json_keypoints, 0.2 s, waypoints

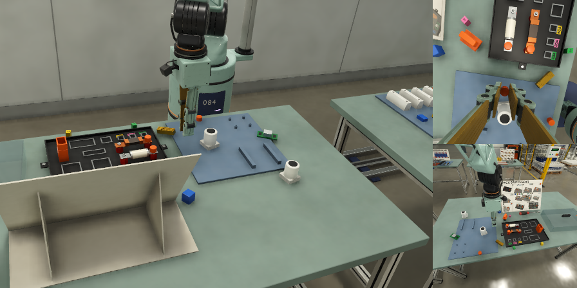R 609 -298 903, -1 2 -100, -100 0 1, 19. Base. Camera 1671 -719 1617, -74 37 -56, 38 92 10
{"arm": {"points": [609.8, -300.5, 1023.4, 628.9, -297.9, 903.3, 589.6, -297.9, 903.5]}, "base": [0.0, 0.0, 0.000]}

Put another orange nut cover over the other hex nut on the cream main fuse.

{"arm": {"points": [612.3, -397.3, 1015.2, 622.0, -397.4, 895.2, 602.0, -397.3, 895.3]}}
